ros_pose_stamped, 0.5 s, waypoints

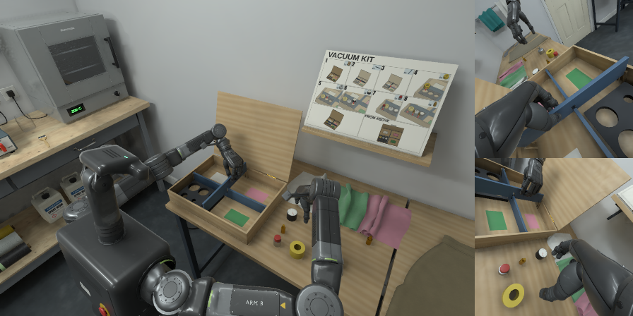R 542 -338 177, 0 1 -100, 77 64 0, 75, tips 15 1 125, 23 92 126, 6 92 126, -10 40 66, -22 39 59. L 613 40 97, -14 -2 -99, 15 99 -5, 3, tips 15 -36 125, 22 -54 126, 4 -53 125, -12 -51 122, -27 -48 108. Base. Camera -85 -551 903, 63 49 -60, 58 -81 -6
right_pose: {position: {x: 0.5417, y: -0.3378, z: 0.1771}, orientation: {x: -0.425, y: -0.905, z: -0.003, w: 0.000}}
right_gripper: {position: 0.0751}
right_thumb: {thumb_x: 0.0153, thumb_y: 0.0014, thumb_z: 0.1245}
right_index: {index_x: 0.0233, index_y: 0.0915, index_z: 0.1255}
right_middle: {middle_x: 0.0065, middle_y: 0.0915, middle_z: 0.1256}
right_ring: {ring_x: -0.0099, ring_y: 0.0400, ring_z: 0.0661}
right_little: {little_x: -0.0216, little_y: 0.0388, little_z: 0.0592}
left_pose: {position: {x: 0.6130, y: 0.0402, z: 0.0969}, orientation: {x: -0.078, y: -0.994, z: 0.018, w: 0.071}}
left_gripper: {position: 0.0027}
left_thumb: {thumb_x: 0.0154, thumb_y: -0.0361, thumb_z: 0.1245}
left_index: {index_x: 0.0218, index_y: -0.0544, index_z: 0.1264}
left_middle: {middle_x: 0.0037, middle_y: -0.0531, middle_z: 0.1252}
left_ring: {ring_x: -0.0121, ring_y: -0.0508, ring_z: 0.1220}
left_little: {little_x: -0.0274, little_y: -0.0480, little_z: 0.1080}
base: {forward: 0.0000, left: 0.0000, turn_left: 0.000}

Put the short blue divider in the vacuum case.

right_pose: {position: {x: 0.5418, y: -0.3377, z: 0.1772}, orientation: {x: -0.425, y: -0.905, z: -0.003, w: 0.000}}
right_thumb: {thumb_x: 0.0153, thumb_y: 0.0015, thumb_z: 0.1245}
right_index: {index_x: 0.0242, index_y: 0.0909, index_z: 0.1255}
right_middle: {middle_x: 0.0064, middle_y: 0.0923, middle_z: 0.1256}
right_ring: {ring_x: -0.0100, ring_y: 0.0404, ring_z: 0.0660}
right_little: {little_x: -0.0214, little_y: 0.0388, little_z: 0.0592}
left_pose: {position: {x: 0.6130, y: 0.0396, z: 0.0943}, orientation: {x: -0.077, y: -0.994, z: 0.016, w: 0.078}}
left_gripper: {position: 0.0000}
left_thumb: {thumb_x: 0.0195, thumb_y: -0.0751, thumb_z: 0.1045}
left_index: {index_x: 0.0179, index_y: -0.0230, index_z: 0.1084}
left_middle: {middle_x: 0.0044, middle_y: -0.0481, middle_z: 0.1231}
left_ring: {ring_x: -0.0116, ring_y: -0.0473, ring_z: 0.1204}
left_little: {little_x: -0.0267, little_y: -0.0471, little_z: 0.1076}
